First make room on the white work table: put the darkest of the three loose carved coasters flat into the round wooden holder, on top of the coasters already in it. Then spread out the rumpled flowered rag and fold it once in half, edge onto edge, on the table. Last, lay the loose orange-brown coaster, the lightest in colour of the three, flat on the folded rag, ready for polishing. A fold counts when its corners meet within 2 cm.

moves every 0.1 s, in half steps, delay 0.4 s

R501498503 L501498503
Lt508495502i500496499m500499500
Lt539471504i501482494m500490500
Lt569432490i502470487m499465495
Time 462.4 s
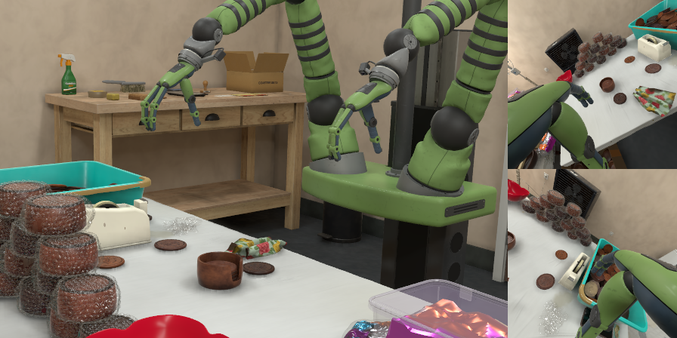C510 R454548690500600500423500436118t515472641i523610644m506610644e532457774 L559553627500600500577500564118t515527641i523390644m506390644e655455684

Lt564397465i503456473m499457490
Lt519386445m498453478
Lt480414453i502482484
Lt476458477i501495494m499488490
Lt485488495i501500500m500501500
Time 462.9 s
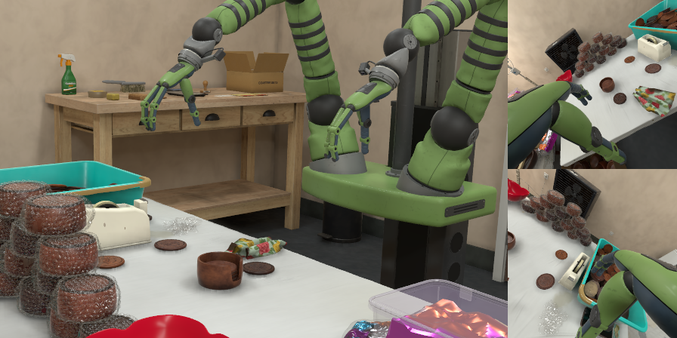C510 R454548690500600500423500436118t515472641i523610644m506610644e532457774 L559553627500600500577500564103t572484640i525366635m506366642e655455684

Lt493505509i502510509m500533520
Lt487513517i502527522m500604517
Lt477520519i502532523m501634464
Lt473520513i502524516m501599428
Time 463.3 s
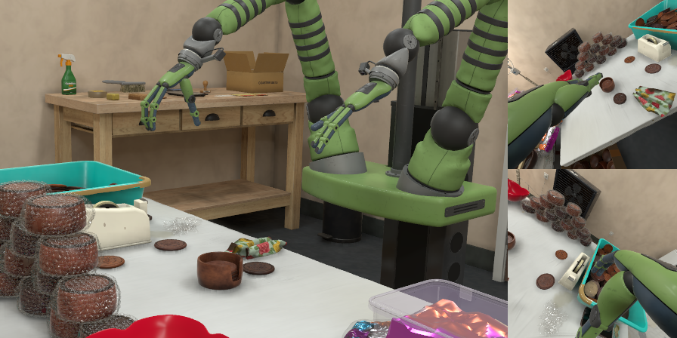C510 R454548690500600500423500436118t515472641i523610644m506610644e532457774 L559553627500600500577500564032t570383587i527339614m504332624e655455684

Lt480512505
Lt489506500i500510505
Lt496504502m500500491
Lt498502502m500499493
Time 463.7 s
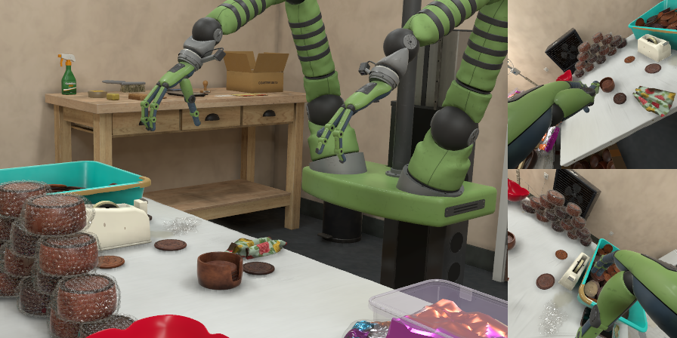C510 R454548690500600500423500436118t515472641i523610644m506610644e532457774 L559553627500600500577500564000t552398606i530368637m505458620e655455684

Rt508505502i500504499m500501500 Lt499502501
Rt539529504i501518494m500510500 Lt499500499
Rt569568490i502530487m499534495
Rt564603465i503544473m498543490
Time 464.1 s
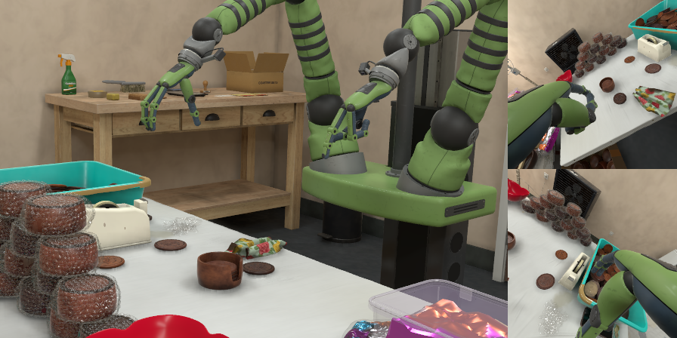C510 R454548690500600500423500436118t515472641i523610644m506610644e532457774 L559553627500600500577500564000t536408609i530380644m505471572e655455684

Rt519615445m498548478
Rt480586453i502518484m499528482
Rt476542477i501505494
Rt485512496i501500500m500500499
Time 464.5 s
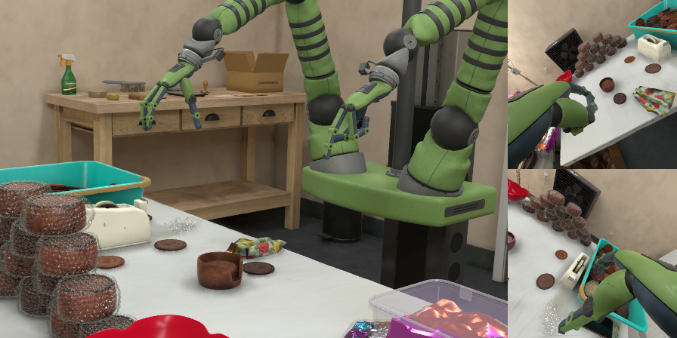C510 R454548690500600500423500436093t585534633i525642630m505642640e532457774 L559553627500600500577500564000t535409609i530381644m505470568e655455684

Rt494496508i502491509m500467520
Rt488487516i502473522m500394518
Rt478480518i502469523m501365465
Rt473481513i502476516m501400428
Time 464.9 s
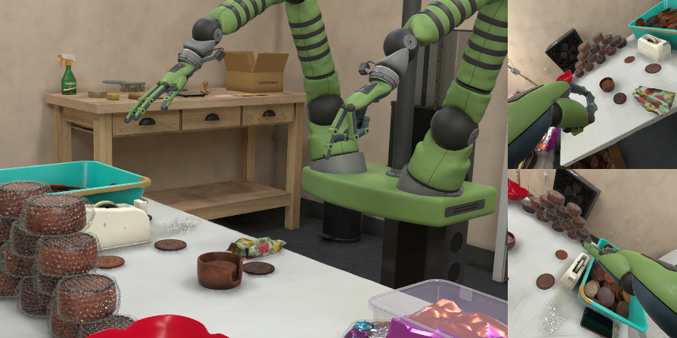C510 R454548690500600500423500436033t570617587i527660614m504670623e532457774 L559553627500600500577500564000t535409609i530381644m505470568e655455684

Rt479487505i501488507
Rt488493501i500489505
Rt496495502m500500491
Rt498498501m500502493
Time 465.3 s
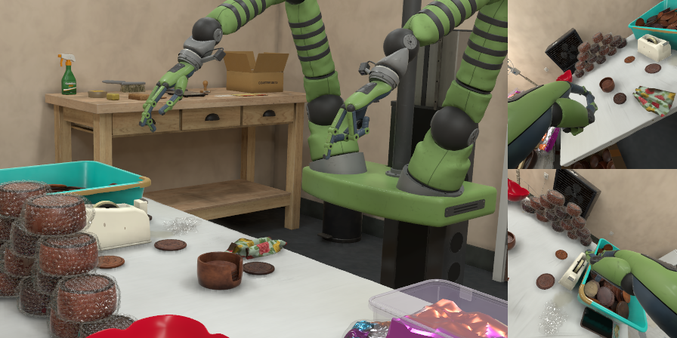C510 R454548690500600500423500436000t553602605i530633637m505542620e532457774 L559553627500600500577500564000t535409609i530381644m505470568e655455684

R509508494500496500500t499499501 L498506499500502500500
R519522481500490500500t499500499 L493520493500504500500
R534544462501484498500 L484540485501506498500
R547562445502476497500 L475558479502508497500
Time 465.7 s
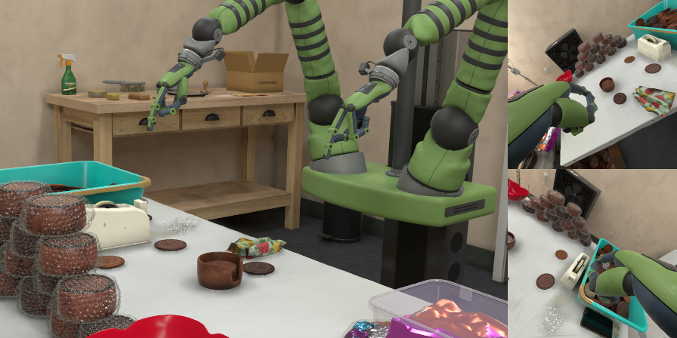C510 R454548690500600500423500436000t536591609i530619644m505528571e532457774 L559553627500600500577500564000t535409609i530381644m505470568e655455684

R559576433502470497500 L470570476502510497500
R566584426502466497500 L467576474502512497500
R568588422504466498500 L466580471502514497500
R569588421504466498500 L466582471502514497500
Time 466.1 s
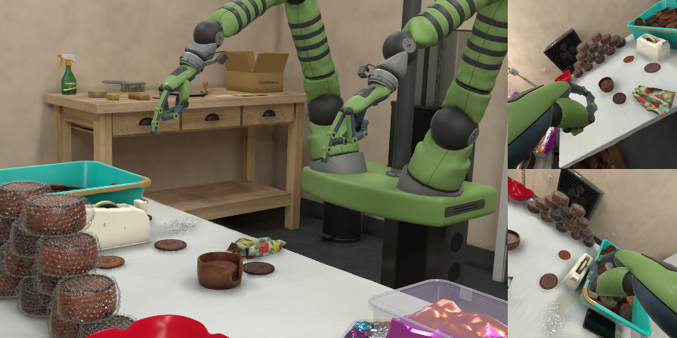C510 R458554685501600501428501431000t535591608i530619644m505530568e530459771 L557558625501600501579499562000t535409609i530381644m505470568e651455680

R569588421502466497500 L466582471502514497500
R569588421502464497500 L466582471502512497500
R570590423502464497500 L466582471502512497500
R569590421504464498500 L464582470502512497500
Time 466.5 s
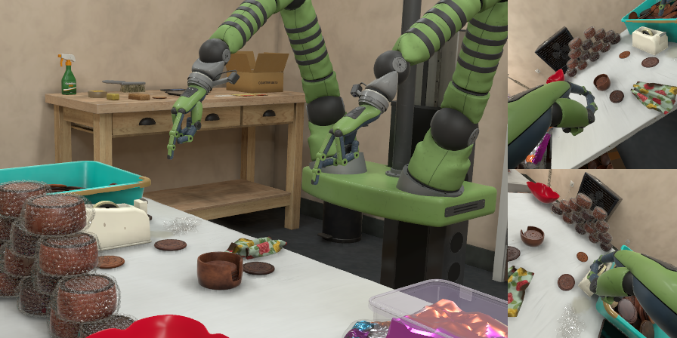C510 R467566674502600503440504420000t535591608i530619644m505530568e526464762 L553568621503600502582496557000t535409609i530381644m505470568e642459669

R571590422504466498500 L466582471502514497500
R569590421504466498500 L465582473501514498500
R570588423502466497500 L465580473501514498500
R566586426502466497500 L465580473499512497500
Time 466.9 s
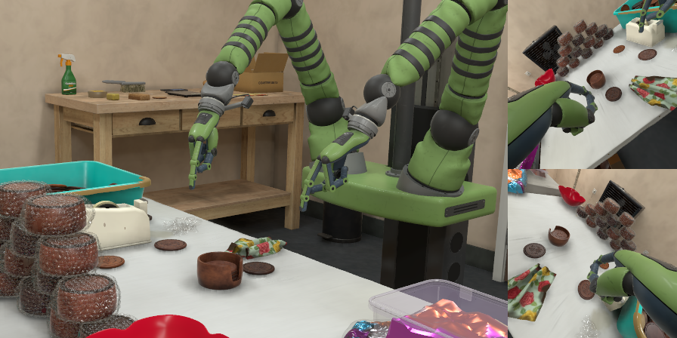C510 R478580662502600506456506410000t535591608i530619644m505530568e521472753 L547582617505600503586494551000t535409609i530381644m505470568e632465658

R559574433501470498500 L470570476500510496500
R549560446501476498500 L474556481499508497500
R534540465500484500500 L484536488501506498500
R519522481500490500500 L492520495
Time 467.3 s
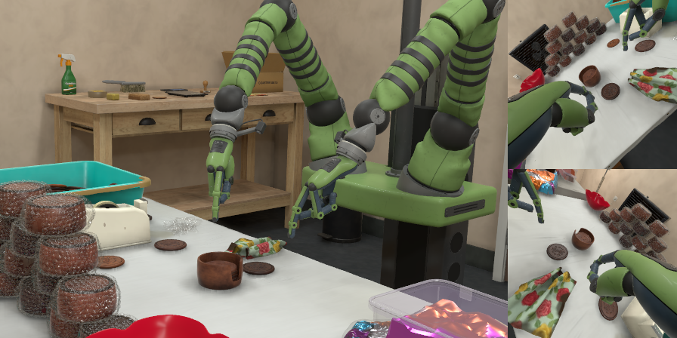C510 R490596648502600509476510403000t535591608i530619644m505530568e516482742 L541596611508600504589491544000t535409609i530381644m505470568e623473648

hold
R503502499
hold
hold
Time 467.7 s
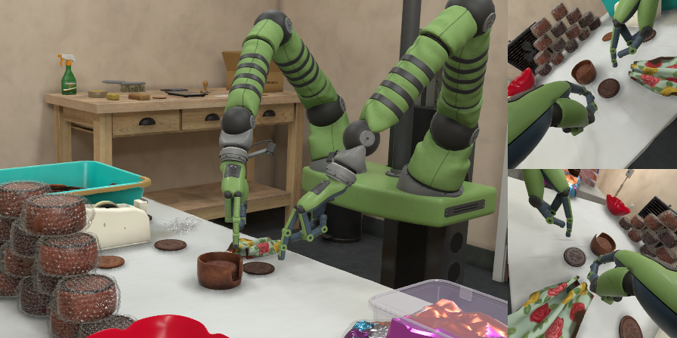C510 R496604640501599510487511401000t535591608i530619644m505530568e515490735 L538604609510599504591490540000t535409609i530381644m505470568e619479642

hold
hold
hold
R501496503 L500496504
hold
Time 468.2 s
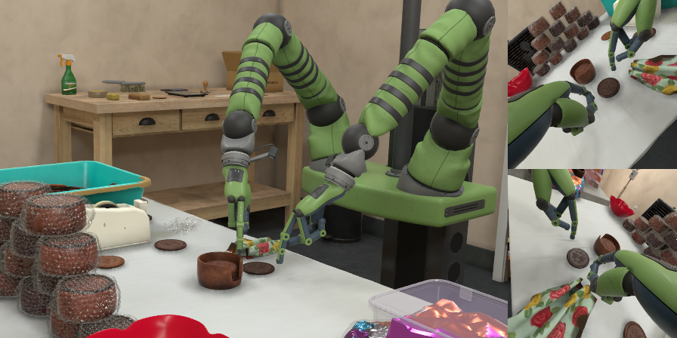C510 R496604640501599510488510401000t535591608i530619644m505530568e514490735 L538604609509599505591490540000t535409609i530381644m505470568e619479642

hold
R500496504 L501496503
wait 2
R501498503
R502502501 L500502504
R503516502 L495516508
R504532500 L491530514
R502538501 L493536512
R502534501 L495534508
R501524503 L500524504
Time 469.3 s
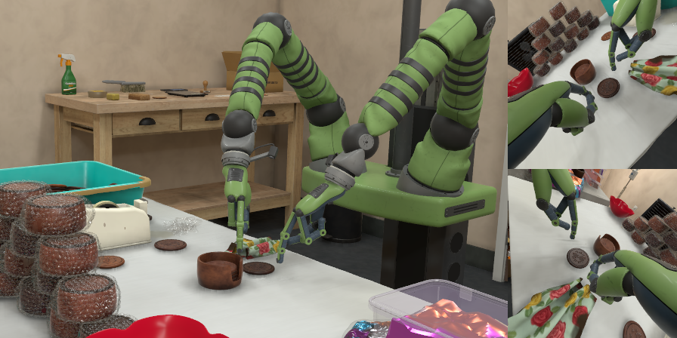C510 R496604640501599510488510401000t535591608i530619644m505530568e514490735 L538604609509599504591490540000t535409609i530381644m505470568e618479642

R502514501 L498514503
R504508500 L496506507
R509502496 L492502509
R511500493 L488500511
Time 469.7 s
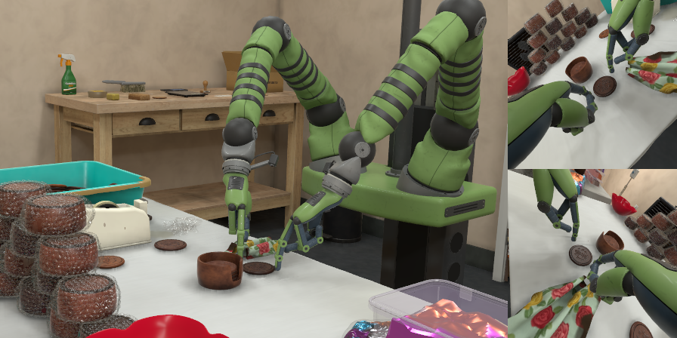C510 R497610640501599510488510401000t535591608i530619644m505530568e514493733 L537610610509599505591490540000t535409609i530381644m505470568e613480642

R513500494 L488498511
R510498495
L496498507
Ri501501499 Li501499499
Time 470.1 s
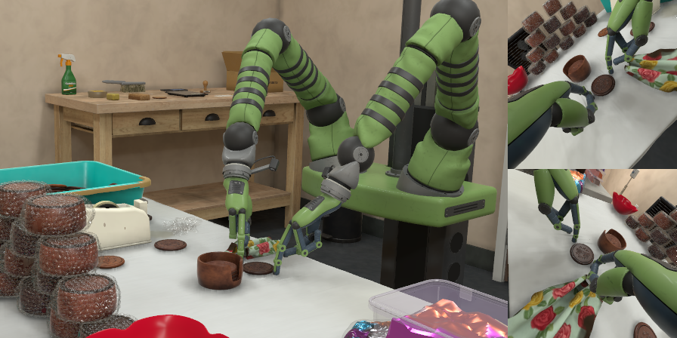C510 R498611639501599510488510401000t535591608i530619644m505530568e514494732 L536611611509599505591490540000t535409609i530381644m505470568e610480643

R504500500i502502499
Li502498499
Ri503503499 Li502497499
R503494502 L498494503i503497499
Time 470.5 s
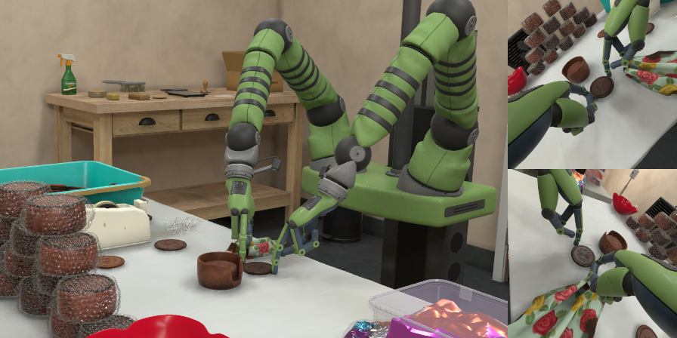C510 R498611639501600510487510401000t535591608i528617644m505530568e515494732 L535611611509599504591490541000t535409609i528382644m505470568e609480644

R503474502i503504499 L498474503
R504450500i503504499 L498448503i503497499
R503420499i503504499 L498420503
R500400493i504503498 L494404498i504497498
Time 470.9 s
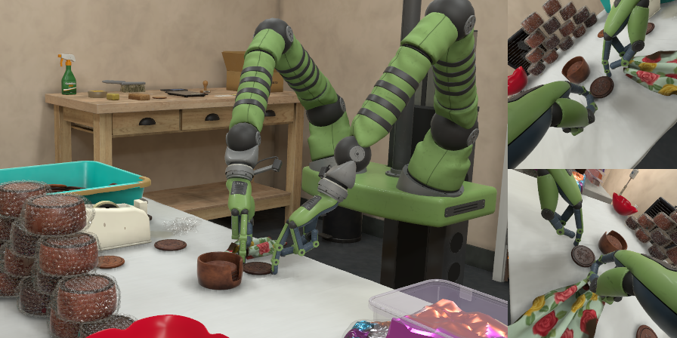C510 R498611639501599510487510401000t535591608i528618644m505530568e515494732 L535611611509599504591490541000t535409609i528382644m505470568e609480644

R484392476502498504500i504503498 L480402483502502504500i504497498
R471398456506498506500 L463412462505502508500i504496498e559522464
R451420431510498511500 L444442436509502513500i503497499
R439444414510498514500i504504498 L430470420511502516500
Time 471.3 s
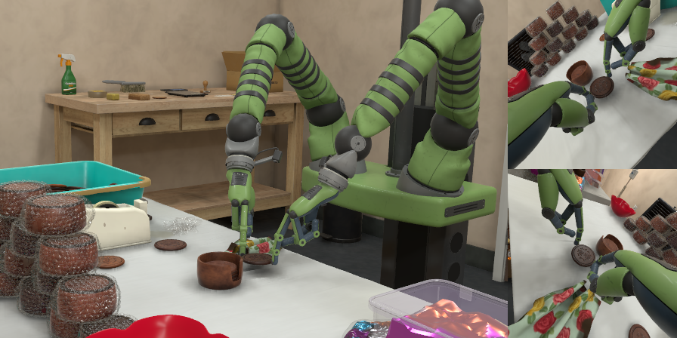C510 R498602639501599510487510401000t535591608i529619644m505530568e517489734 L535602611510599504591490541000t535409609i529382644m505470568e616477645

R433464408512498515500i504505498 L425492412513502517500
R436474410511498516500 L426504415513502517500i504496499
R452488427511498516500 L441516432513502517500
R469502447511498516500 L457530452512502519500i504494498
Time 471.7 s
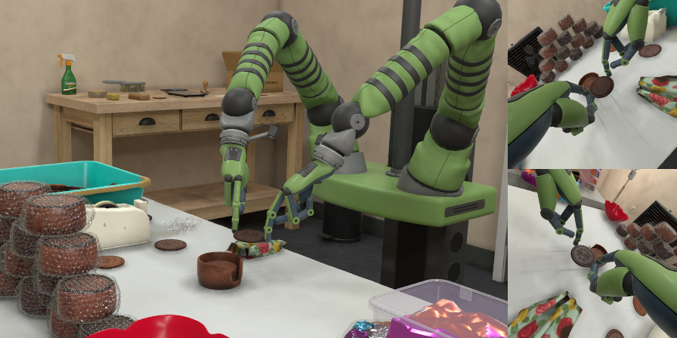C510 R491589630496599515486514402000t535591608i529618644m505530568e519492731 L528592603505600508591492541000t535409609i529383644m505470568e622482638

R487508468 L475528472
L485518486505502510500i504494497
hold
hold
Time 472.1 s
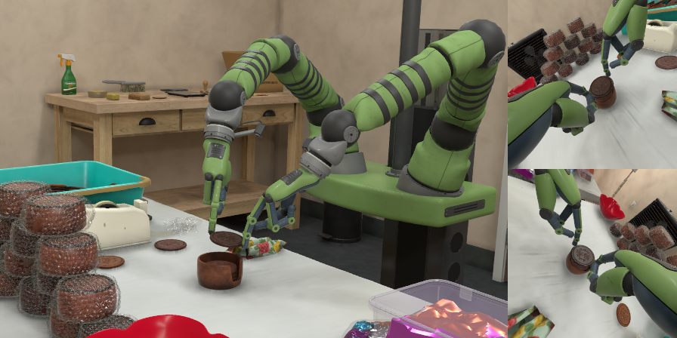C510 R481587617487597522484520403000t535591608i529619643m505530568e520508720 L517595591496599515591497540000t535409609i529382644m505470568e622497627

Li504495498
L497494505i504495498
Ri504503499 L496494507
R508506503 L496504510
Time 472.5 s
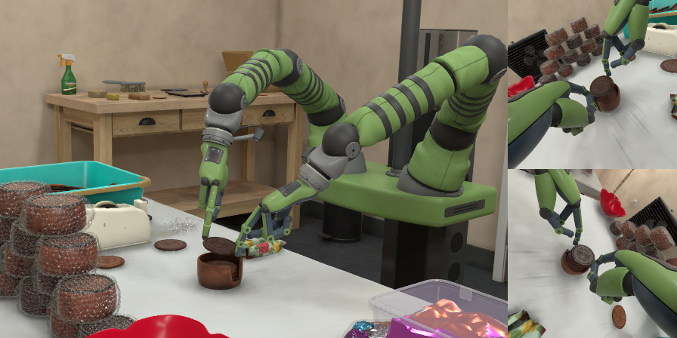C510 R480588616485596523484521404000t535591608i529619643m505530568e522513717 L516597589493598517591499540000t535409609i529381643m505470568e622501624

R508518505 L497516512
R507526507 L497524512i504496499
R508530505i505505498 L498526511
R508528503 L497526508
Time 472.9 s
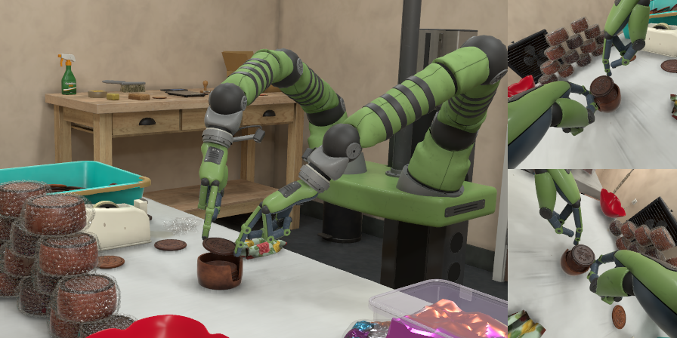C510 R480588616485596523484520404000t535591608i529618644m505530568e522513717 L516598589493598517591499541000t535409609i530380643m505470568e622502624

R508528503 L497526508i505495498
R506522502 L496518507
Li505494497
L496500507
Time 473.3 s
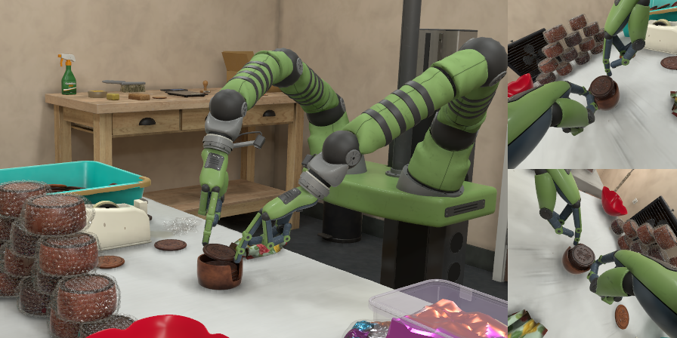C510 R480592617485596523484521404000t535591608i530619644m505530568e521513717 L516602590493598517591499541000t535409609i529380644m505470568e622503624

hold
Li505495497
hold
Ri505505497 Li505497497
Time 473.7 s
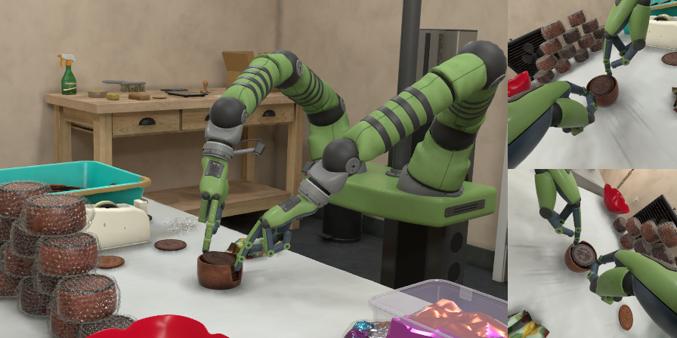C510 R480595617485596523484521404000t535591608i530618644m505530568e521514717 L516605590493598517591499541000t535409609i530379644m505470568e621504623

Li504498498
R503496502 L498496503i504498499
R498494506 L503496499i504499499
R494488510i504505498 L507490497497504501500
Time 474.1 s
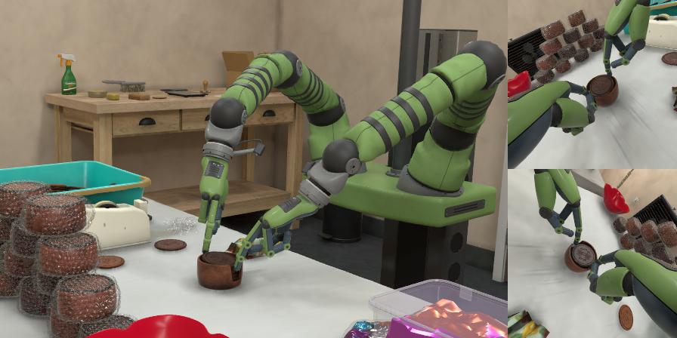C510 R480595617485596523484520404000t535591608i530618644m505530568e521514717 L516605590493598517591499541000t535409609i530380643m505470568e621504623

R490480512498498496500 L509478496497504498500i504498499
R486464515495498492500 L510454495494502494500i502499500
R484450518493498489500i500501500 L513430494492502490500i500499500
R481444519491498487500i497497502 L511422493490500489500i497500501
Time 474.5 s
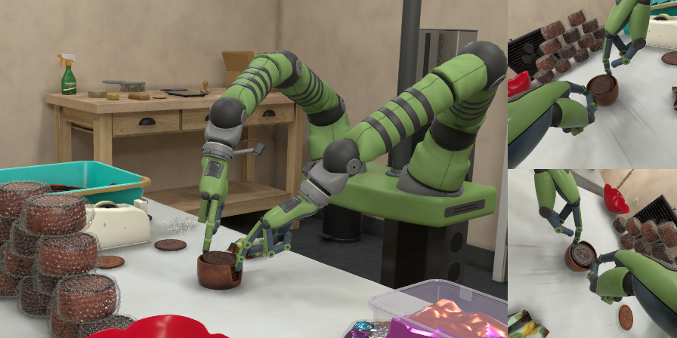C510 R480595617485596523484520403000t535591608i532621642m505530568e521514717 L517605590493598517592499540000t535409609i531382643m505470568e622505623

R485446516490500489500i496496502 L510424495490500489500i497501501
R490462512494500491500 L507446497494500491500i497501501
R495478508496500495500i499498501 L504468500
R498488503
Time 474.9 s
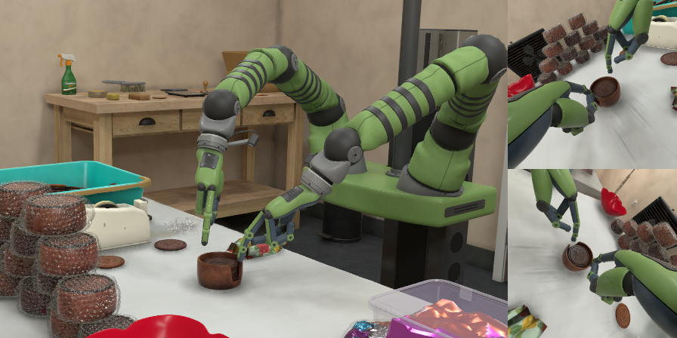C510 R477588619490598519486518403000t535591608i532622643m505530568e517510721 L519595588498599513592497539000t535409609i532380643m505470568e622499626

Ri500499500
hold
hold
hold
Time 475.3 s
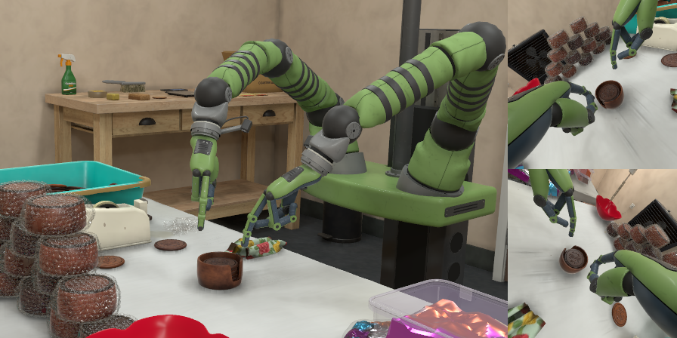C510 R477585620493598517487516402000t535591608i530619644m505530568e515507723 L520590587501599511592495540000t535409609i530381644m505470568e621494629

Lt500506506i499501500m500500503
Lt498530526i497504500m500501520
Lt492564538i495506500m500476559
Lt484601527i495507500m501435570
Lt483583510m501422551
Lt488551497
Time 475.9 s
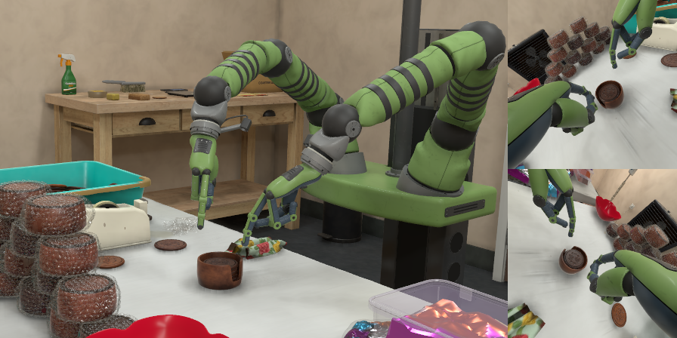C510 R476584620493598517487516402000t535591608i530619644m505530568e515507723 L520590588501599511592495539000t535412612i529382644m505471570e621494629

Lt494523494m500473501
Lt498512496
Lm500496500
hold
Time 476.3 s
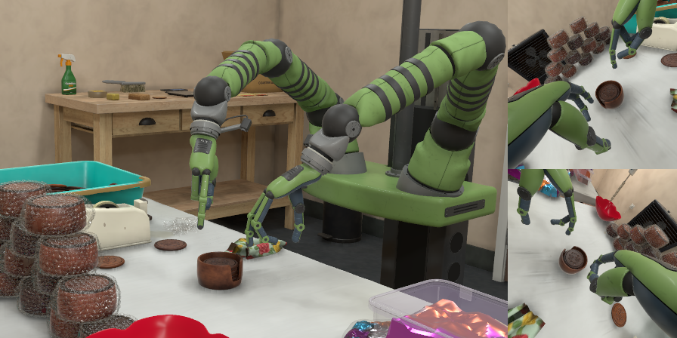C510 R476584620493598517487516402000t535591608i530619644m505530568e515507723 L520590588501599511592495539098t519511646i524389644m506405644e621494629

Lt500502499
Rt500494507i499499500m500499503
Rt498469528i497497500m500499521
Rt491430539i495494500m500524558
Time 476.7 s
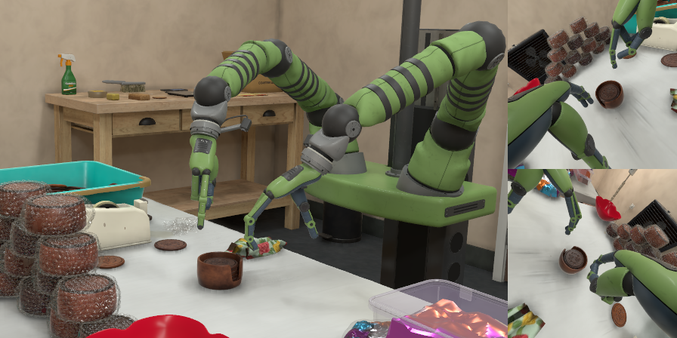C510 R476584620493598517487516402000t535591608i530619644m505530568e515507723 L520590588501599511592495539118t515527641i523390644m506389644e621494629

Rt484400527i495494500m500566569
Rt483420510i496495500m501578550
Rt488446494i498498500m501557518
Rt494476493m501526502
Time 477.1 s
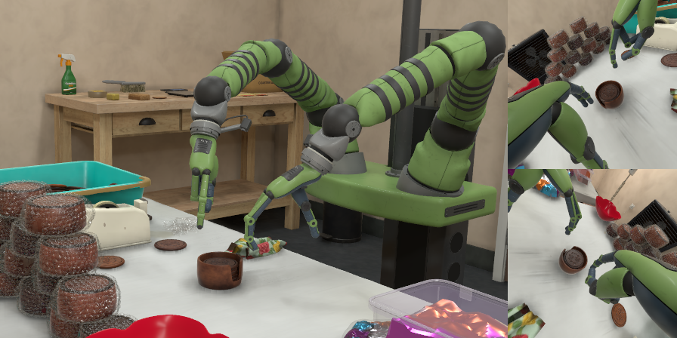C510 R476584620493598517487516402000t533562635i527615644m505529593e515507723 L520590588501599511592495539118t515528641i523390644m506389644e621494629

Rt498488496
Rm500504500
hold
hold
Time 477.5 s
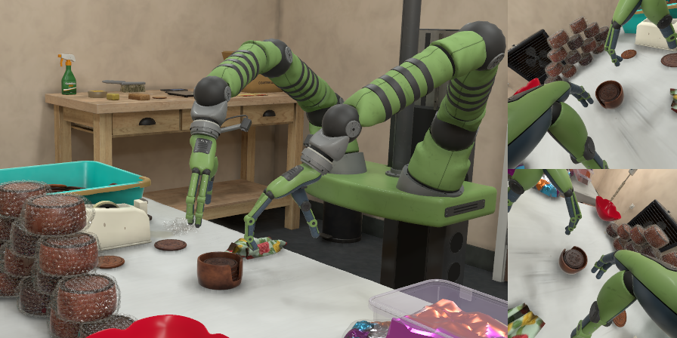C510 R476584620493598517487516402118t516474642i523610644m506608644e515507723 L520590588501599511592495539118t515528641i523390644m506389644e621494629

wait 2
R508500521498514499500t500504502i500498500m500498500 L489498517500510500500t500494502i500502500m500502500
R516502538498528496500t500510502i500492500m500492500 L479498534500520500500t500487503i500508500m500508500
R523504557496540495500t500512504i500488500m500488500 L467498548500530500500t500486504i500512500m500512500
R527504567494548494500t499511502i500488500m500488500 L463498555498536499500t500487501i500512500m500512500
R526506571493550496500t500510500i500488500m500488500 L461498558498538499500t500491500i500512500m500512500
